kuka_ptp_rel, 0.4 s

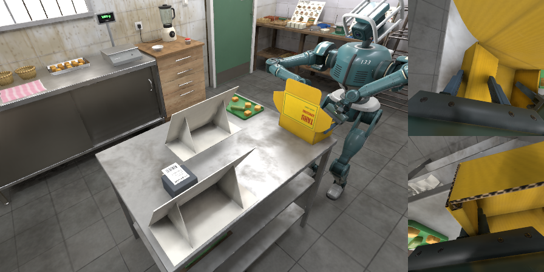R joints 81 39 -89 116 -124 87 84, 473 -130 854, 43 -6 -90, 9 100 -2, 9. L joints 128 27 -141 116 -103 26 93, 487 83 894, 43 -33 -84, -8 -94 32, 55. Torso joints 317. Base. Camera 1557 526 1634, -46 -65 -60, -79 61 -6

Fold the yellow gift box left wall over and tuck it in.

R: PTP_REL {A1 -0.06, A2 0.01, A3 -0.04, A4 -0.03, A5 -0.07, A6 -0.06, A7 0.01}
R: GRIP(0.0)
L: PTP_REL {A1 -5.03, A2 -3.30, A3 3.86, A4 -1.47, A5 -4.12, A6 12.71, A7 0.65}
L: GRIP(35.1)
